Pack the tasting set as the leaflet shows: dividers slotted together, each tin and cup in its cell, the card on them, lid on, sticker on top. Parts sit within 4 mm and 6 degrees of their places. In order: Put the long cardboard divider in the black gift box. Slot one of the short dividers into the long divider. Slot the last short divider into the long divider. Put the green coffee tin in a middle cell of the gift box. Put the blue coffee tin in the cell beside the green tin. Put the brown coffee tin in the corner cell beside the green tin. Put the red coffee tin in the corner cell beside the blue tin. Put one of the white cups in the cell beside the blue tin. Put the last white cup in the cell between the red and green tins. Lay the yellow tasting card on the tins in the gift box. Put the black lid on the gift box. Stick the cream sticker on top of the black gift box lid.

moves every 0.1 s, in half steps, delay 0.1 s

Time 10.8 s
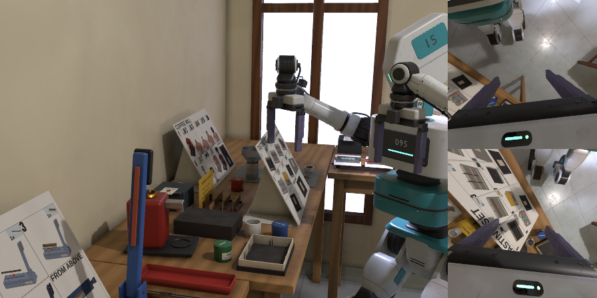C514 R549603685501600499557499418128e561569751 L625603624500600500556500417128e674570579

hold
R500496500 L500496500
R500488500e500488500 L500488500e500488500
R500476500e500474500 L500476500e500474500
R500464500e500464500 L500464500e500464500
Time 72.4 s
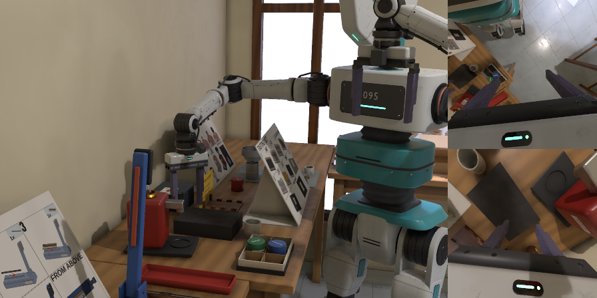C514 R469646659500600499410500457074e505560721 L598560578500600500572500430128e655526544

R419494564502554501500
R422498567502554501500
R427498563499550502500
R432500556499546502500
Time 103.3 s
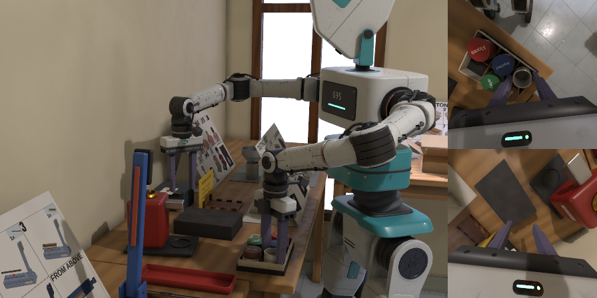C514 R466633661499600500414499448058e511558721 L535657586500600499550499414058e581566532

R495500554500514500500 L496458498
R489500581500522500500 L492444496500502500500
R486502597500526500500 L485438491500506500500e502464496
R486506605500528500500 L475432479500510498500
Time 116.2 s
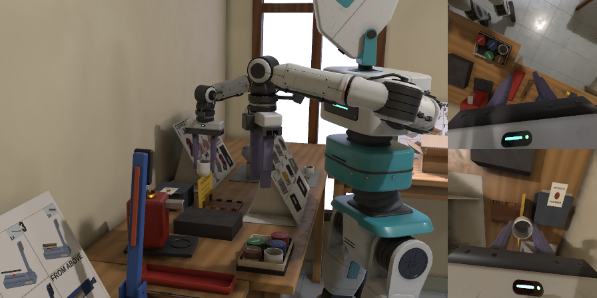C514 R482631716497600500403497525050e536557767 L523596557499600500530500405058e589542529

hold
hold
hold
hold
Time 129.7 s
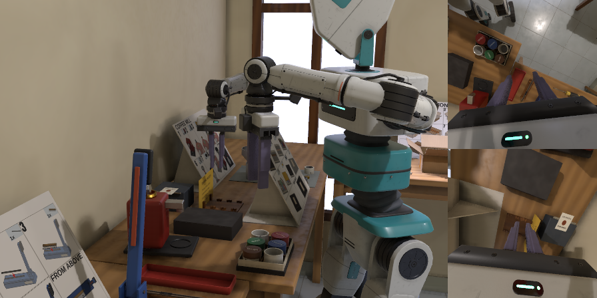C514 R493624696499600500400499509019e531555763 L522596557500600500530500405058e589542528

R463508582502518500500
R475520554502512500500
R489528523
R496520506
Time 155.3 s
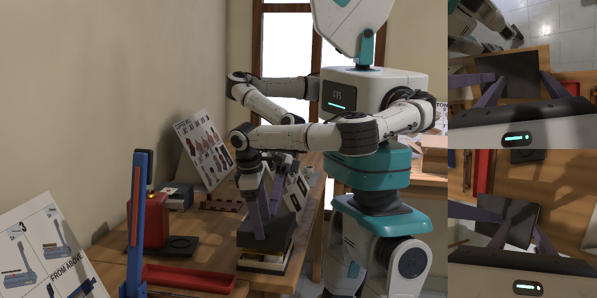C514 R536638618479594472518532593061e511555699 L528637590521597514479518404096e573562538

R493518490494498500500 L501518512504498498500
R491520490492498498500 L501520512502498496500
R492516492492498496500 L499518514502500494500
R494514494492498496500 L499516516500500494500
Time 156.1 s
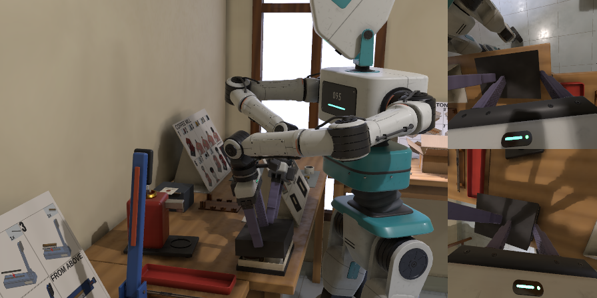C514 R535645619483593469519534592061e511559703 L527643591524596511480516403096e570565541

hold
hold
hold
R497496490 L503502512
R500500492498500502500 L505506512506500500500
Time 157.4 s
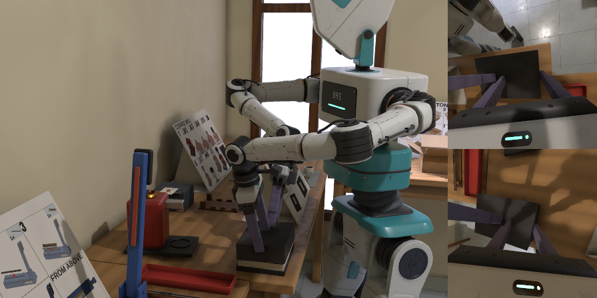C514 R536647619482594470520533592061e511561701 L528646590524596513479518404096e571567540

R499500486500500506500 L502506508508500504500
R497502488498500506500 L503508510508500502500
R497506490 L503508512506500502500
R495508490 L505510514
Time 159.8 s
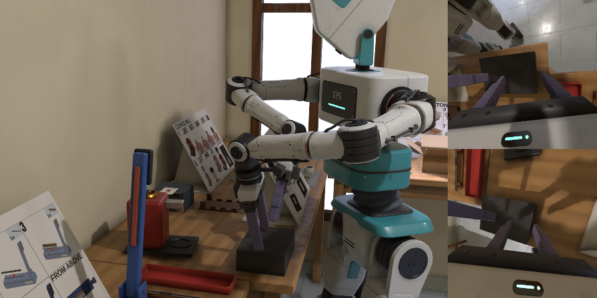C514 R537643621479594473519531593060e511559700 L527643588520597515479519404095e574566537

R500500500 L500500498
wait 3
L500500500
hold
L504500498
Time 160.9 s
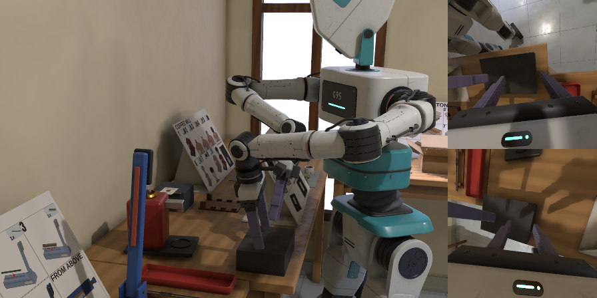C514 R537643621479594473519531593060e511558700 L528643587520597515479519404095e575565537

R467484518512500501500 L493464488496488502500
R444488537522498501500 L485452477492478506500
R425496556530498502462 L478444465487466511500
R418498565532500502500 L476438459485460511500
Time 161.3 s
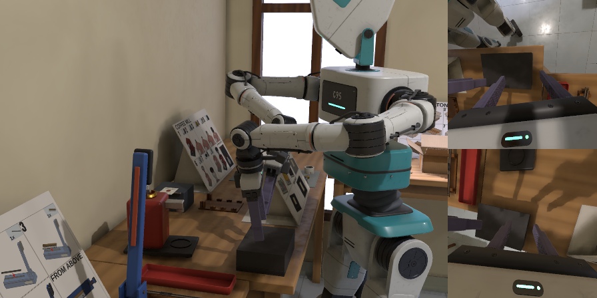C514 R527640627478596485518519597060e511554702 L525634583515598513491514401095e576561535

R416498565534500502500e502472508 L474438459485460511500
R416500567534498504500 L474442459485462511500
R420500567534498504500 L478448463487466511500
R420498567534500504500 L485462475490476507500
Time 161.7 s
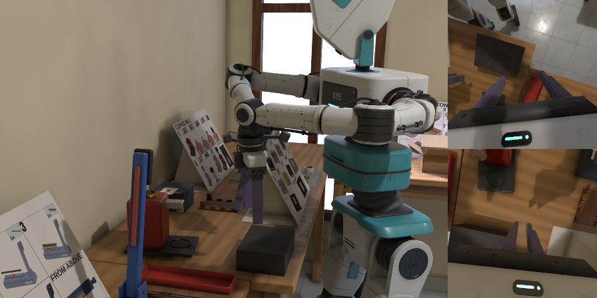C514 R509640642476597509516495598022e511549705 L520621575503600504520503402095e580554532

R420496565534500504500 L491476482492484504500
R416496567534498504500 L493490490496492502500
R414496569534498502500
R416496567534498504500
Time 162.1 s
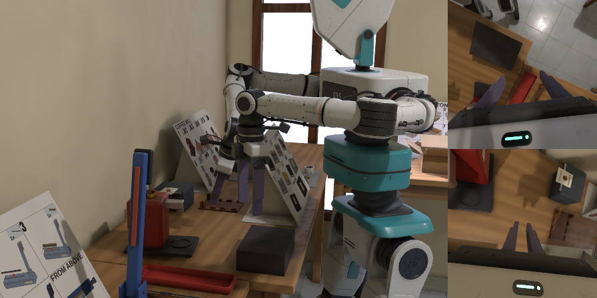C514 R490640657474591534516469594022e511548704 L518616571500600500530500405095e581551532

R416496565534498504500
R418494565534498504500
R418492565534498504500
R417492563532498504500
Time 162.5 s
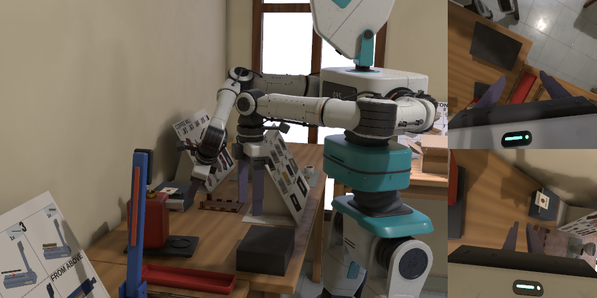C514 R472638671473578556516446583022e512551698 L518617571500600500530500405095e581551532

R417492563532498504500
R417490561532498506500
R423494555530496504500e510554463
R448508535520496503500e508556473
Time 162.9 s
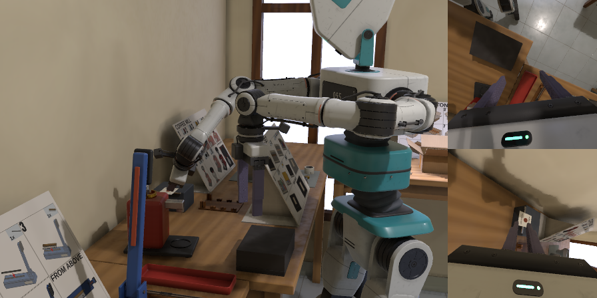C514 R453636685471562573517428567022e513558690 L518617572500600500530500405095e581551532

R475520515510498503500e509544483
R490516503e506524494
hold
hold
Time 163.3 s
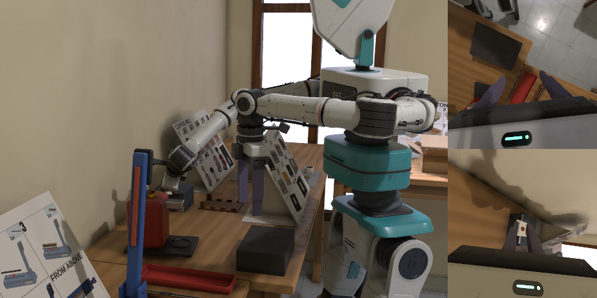C514 R448639688470556577517423562022e515568686 L518617572500600500530500405095e581551532

hold
hold
hold
R498514500500498500496
R496526500500496500500
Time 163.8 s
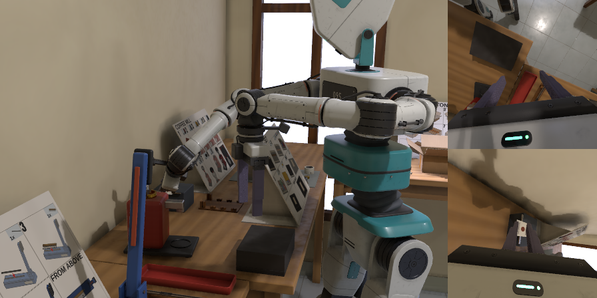C514 R448639688469556577517424562022e515568686 L518617572500600500530500405095e581551532

R498526502e502524502
R500518506500498500506e499518510
R503514510
R503510510
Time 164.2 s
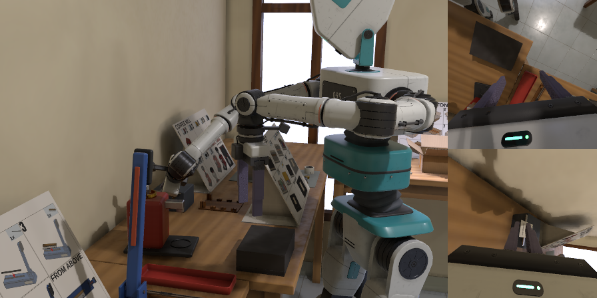C514 R448644689468556576516423562018e515572687 L518617571500600500530500405095e581551532

R503510510
R503508510
R502506506
hold
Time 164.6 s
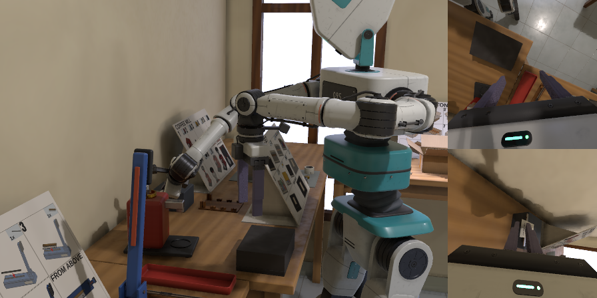C514 R448646691467556576515424563018e515572689 L518617571500600500530500405095e581551532

R502498502
R502494502
R500492502
R500492500
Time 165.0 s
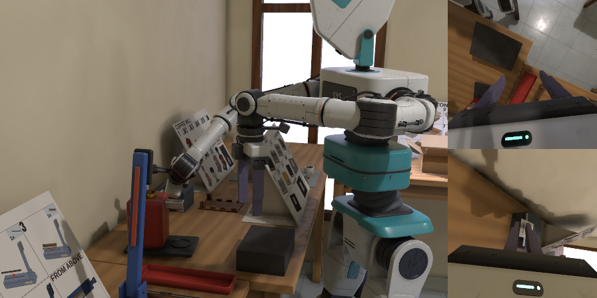C514 R449646692467556576515424563018e514572690 L518617571500600500530500405095e581551532

R500490500
R502490500
R502490502
R500490502
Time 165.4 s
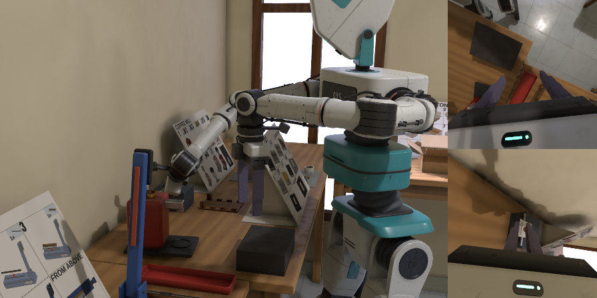C514 R449644692467556576515424563018e514570691 L518617571500600500530500405095e581551532

R500494502
hold
R500500500
R500500500500500500482
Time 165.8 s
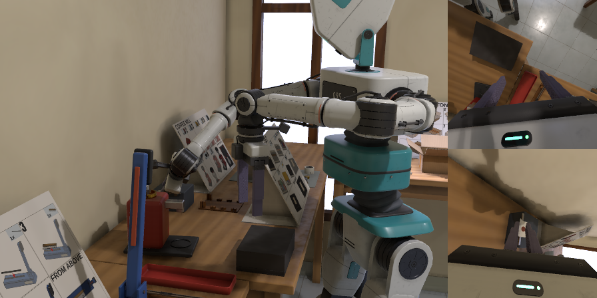C514 R449643692467556576515424563018e513569692 L518617572500600500530500405095e581551532

R500500500
hold
hold
hold
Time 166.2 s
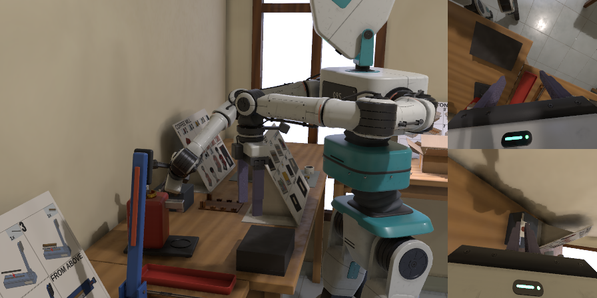C514 R449642692467556576515424563001e513569692 L518617572500600500530500405095e581551532

hold
R500500502
hold
hold
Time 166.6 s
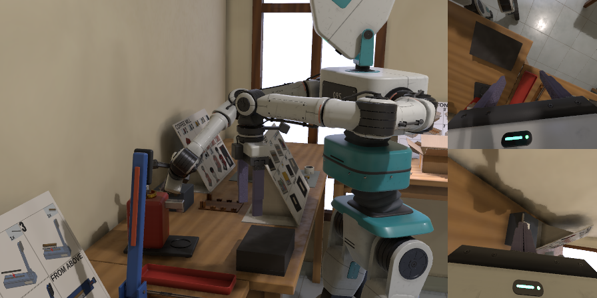C514 R449642692467556576516424563000e513569692 L518617571500600500530500405095e581551532

hold
hold
hold
R502478504
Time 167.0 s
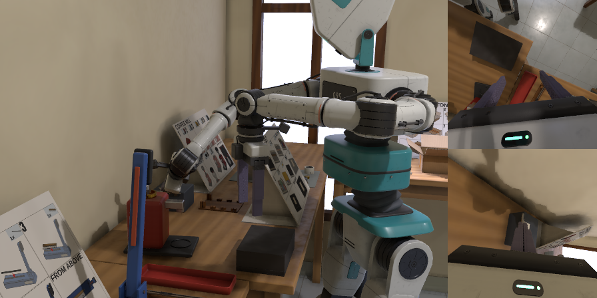C514 R449642692467556576516424563000e513569692 L518617572500600500530500405095e581551532

R504456508
R510446503500496500500
R518448495498492498500
R536464470496482496500
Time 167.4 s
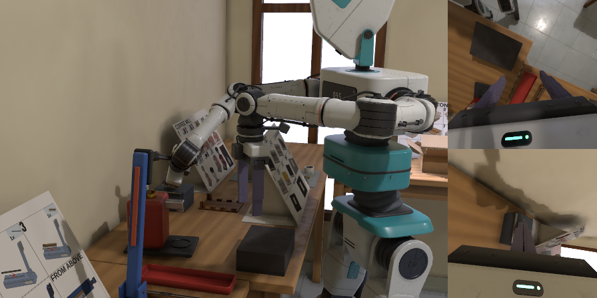C514 R449636693467556576515424563000e512562697 L518617572500600500530500405095e581551532

R553482441494470496500
R562492424494464496500
R564496420492462494500
R564500422492462494500
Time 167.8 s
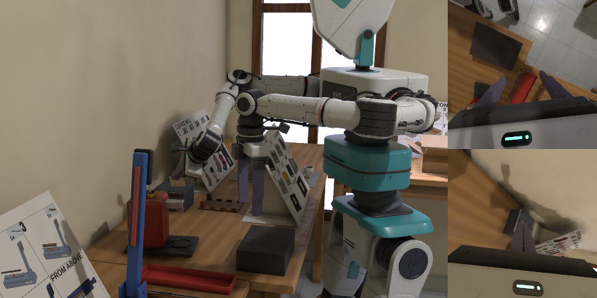C514 R461629682452560564499426568000e511553702 L518617572500600500530500405095e581551532

R566502422492462494500
R565500418492462494500
R567500416492462494500
R569500414492460494500
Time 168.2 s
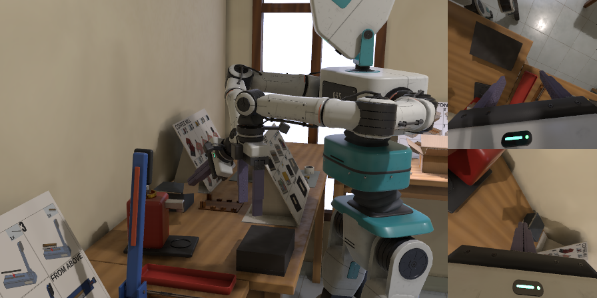C514 R475629664438566544476431568000e512549701 L518617572501600500530500405095e581551532

R571498416492460494500e506488472
R573498416492462496500e508490463
R573500414492462494500e508496463
R571502416492460494500e508496467 L500500500
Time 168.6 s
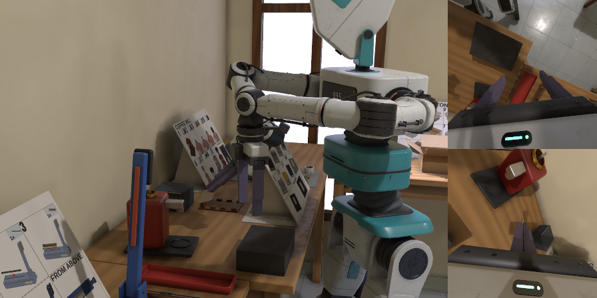C514 R491629646431569519454436562000e513546695 L518617572500600500530500405095e581551532

R571502418492460494500
R571500418492460494500
R572500420492462494500
R571498418492462494500
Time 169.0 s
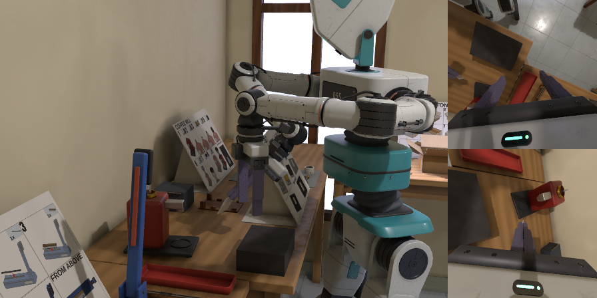C514 R507629627431573494434442548000e515546687 L518617572501600500530500405095e581551532

R573496418490460495500
R572496420492460494500e512496471
R566500426492464496500
R543512449494476498500
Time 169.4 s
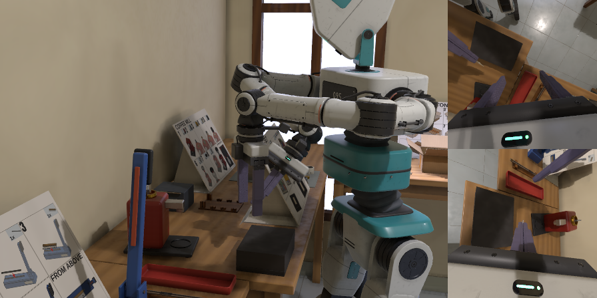C514 R523628610440574470420447530000e517546680 L518617572500600500530500405095e581551532

R523522475498488498500
R507516490498496498500
R502506498
hold
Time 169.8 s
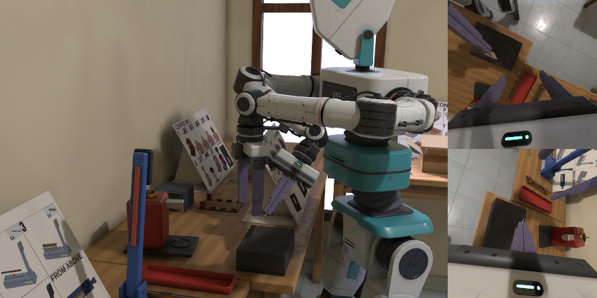C514 R530631602445574461417449521000e519549676 L518617572500600500530500405095e581551532

hold
hold
R500508502
R502516502
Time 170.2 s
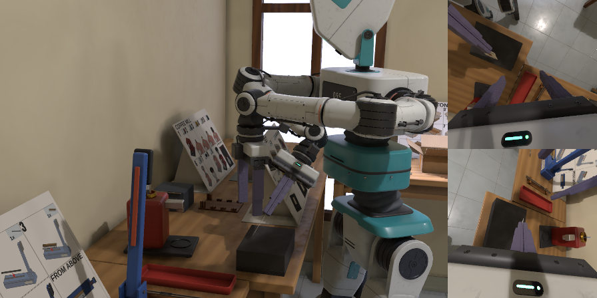C514 R530631602445574461417449522000e519549677 L518617572500600500530500405095e581551532

R502516500
R500512500500502500500
R500510500
R502508500
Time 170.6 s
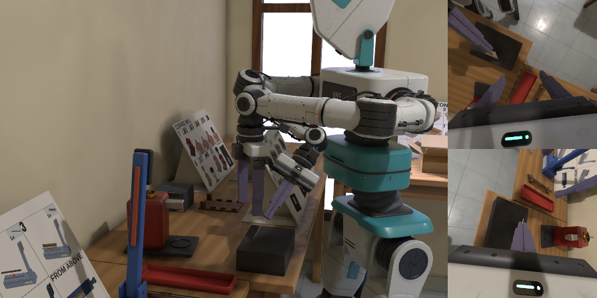C514 R530634602445574461417449522000e519551676 L518617572500600500530500405095e581551532

R506508500
R510508497
R512510495
R512512497
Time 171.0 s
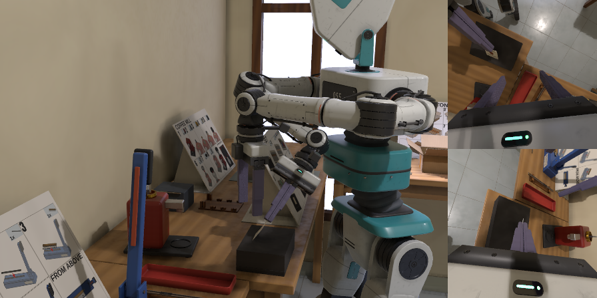C514 R531636602445574461417449522000e519553675 L518617572500600500530500405095e581551532

R514514497
R514514497
R512516497
R510518497
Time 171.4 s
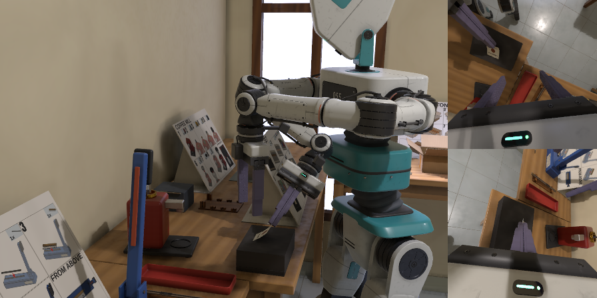C514 R534639601444574461417449522000e521556672 L518617572500600500530500405095e581551532

R508518498
R504518498
R502516498
R504514500
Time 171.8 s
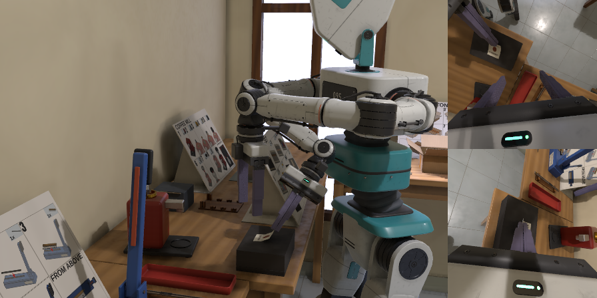C514 R536643601444574461417449522000e522559670 L518617572500600500530500405095e581551532

hold
R500502500
hold
hold
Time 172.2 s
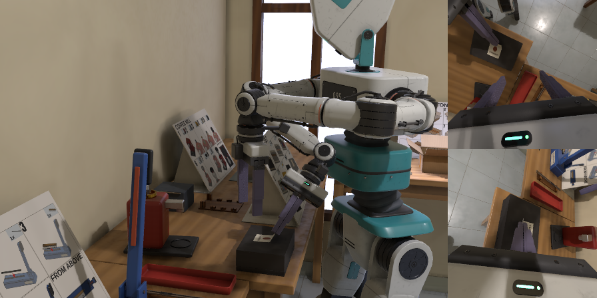C514 R536645601445574461417449522000e522560669 L518617572500600500530500405095e581551532

R500500500
hold
hold
R500500500500500500514
R500500500500500500508
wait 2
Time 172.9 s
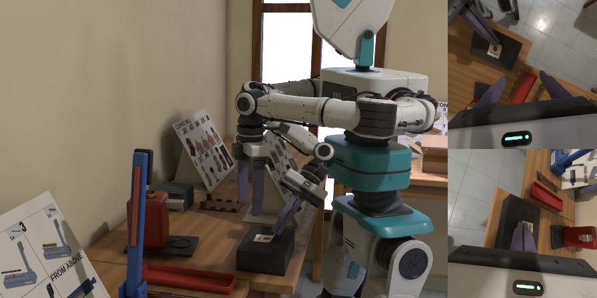C514 R536645601445574461417449522013e522560669 L518617572500600500530500405095e581551532

hold
hold
hold
hold
R502496500
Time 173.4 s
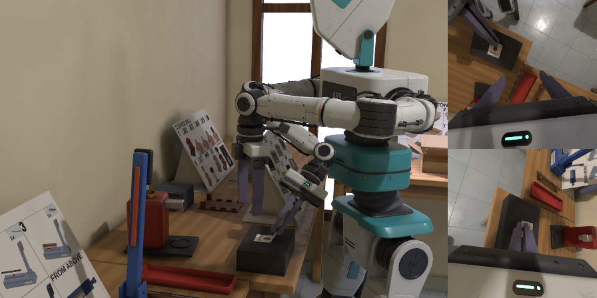C514 R536645601445574461417449522007e522560669 L518617572500600500530500405095e581551532

R506490498e504490492
R512486497
R518486497
R522490495
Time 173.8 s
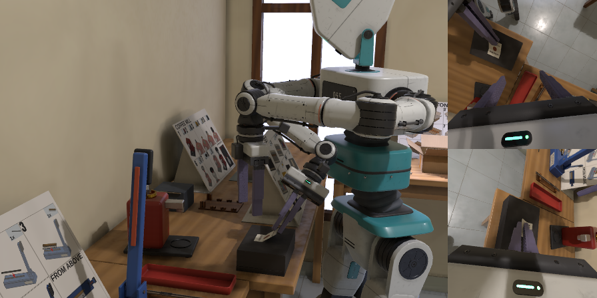C514 R537643601444574461417449523007e523558669 L518616572500600500530500405095e581551532

R522494495
R520498495
hold
hold
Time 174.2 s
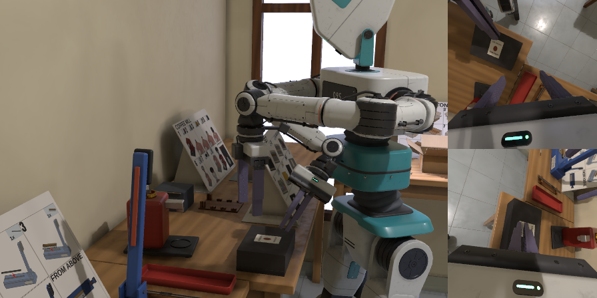C514 R542642600445574461417449522007e524559666 L518617572500600500530500405095e581551532

hold
R480500501500500500494
R458502504
R446504507
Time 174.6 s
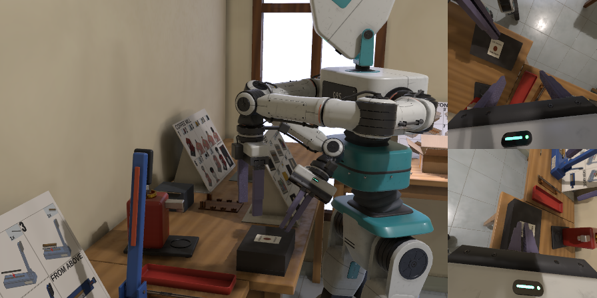C514 R541642599444574461417449522007e524558666 L518617572500600500530500405095e581551532

R448506507
R452510507
R456514509
R464516508
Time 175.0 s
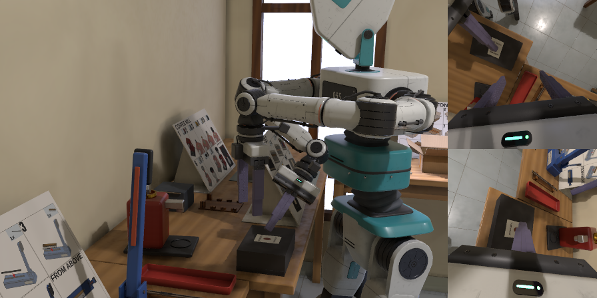C514 R531643601445574461417449522000e520557674 L518617572500600500530500405095e581551532

R472516508
R486518505e496502506
R496518502
R500510500
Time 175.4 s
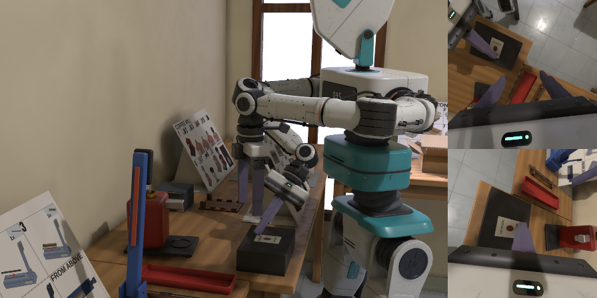C514 R523647603445574461417449522000e518558677 L518617572500600500530500405095e581551532

R500502500
R500496500
R502490500
R522490495
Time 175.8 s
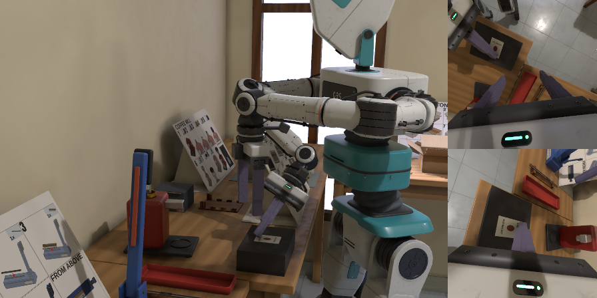C514 R523648602444574461417449522000e518558677 L518617572500600500530500405095e581551532

R537496490
R529508490
R510516495
hold
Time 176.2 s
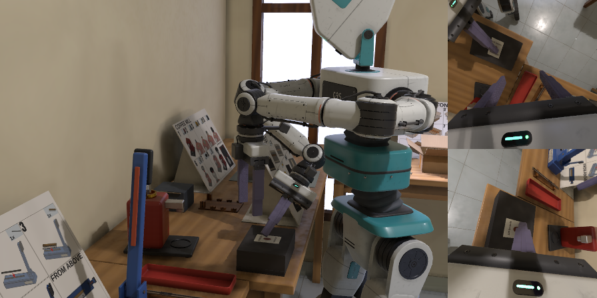C514 R529647601445574461417449522000e520560673 L518617571500600500530500405095e581551532

hold
R498496500
R502488498
R520488493
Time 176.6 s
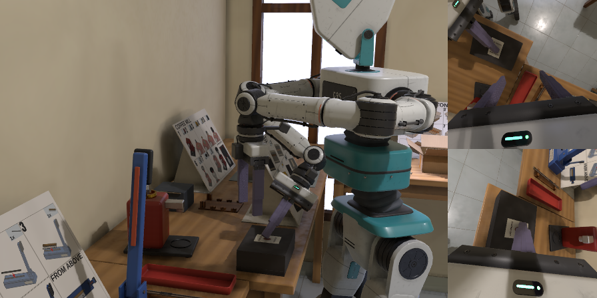C514 R529648601444574461417449522000e520560673 L518617572500600500530500405095e581551532

R537496488
R529508490
R510514497e509504485
Re504498494
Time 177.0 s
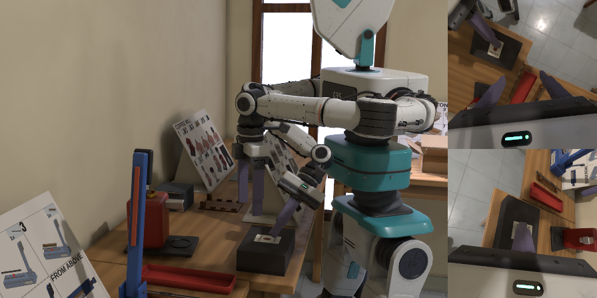C514 R534647599444574461417449523000e522561669 L518617571500600500530500405095e581551532

Le498494502
R500496500
R502486500500500500540
R508468498
